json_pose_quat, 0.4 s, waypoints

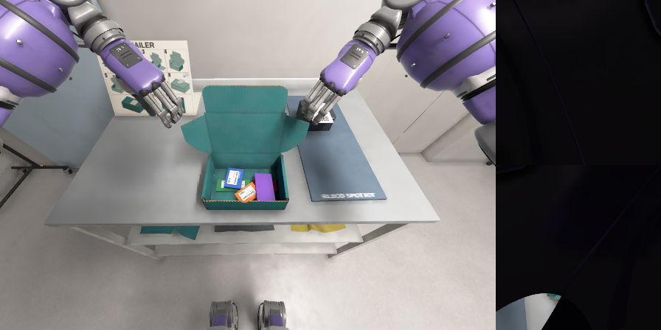R 484 -173 1079, 8 19 -98, -72 69 7, 47, tips 15 16 124, 22 77 125, 4 77 125, -12 78 121. L 462 197 1087, 4 -9 -100, 58 81 -4, 47, tips 15 -16 124, 21 -78 125, 4 -78 125, -12 -78 122. Base. Head 0 54. Camera 139 0 1350, 58 0 -81, 0 -100 0
{"right": {"position": [0.484, -0.173, 1.079], "rotation": [0.076, -0.388, 0.916, 0.072], "gripper": 0.047, "thumb": [0.015, 0.016, 0.124], "index": [0.022, 0.077, 0.125], "middle": [0.004, 0.077, 0.125], "ring": [-0.012, 0.078, 0.121]}, "left": {"position": [0.462, 0.197, 1.087], "rotation": [0.035, 0.304, 0.951, -0.035], "gripper": 0.047, "thumb": [0.015, -0.016, 0.124], "index": [0.021, -0.078, 0.125], "middle": [0.004, -0.078, 0.125], "ring": [-0.012, -0.078, 0.122]}, "base": [0.000, 0.000, 0.000], "head": [0.001, 0.951]}

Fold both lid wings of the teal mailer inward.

{"right": {"position": [0.505, -0.161, 1.062], "rotation": [0.117, -0.470, 0.869, 0.104], "gripper": 0.046, "index": [0.021, 0.077, 0.125], "middle": [0.004, 0.078, 0.125], "ring": [-0.012, 0.079, 0.121]}, "left": {"position": [0.493, 0.179, 1.073], "rotation": [0.102, 0.447, 0.884, -0.093], "index": [0.021, -0.077, 0.126]}, "head": [0.003, 0.950]}
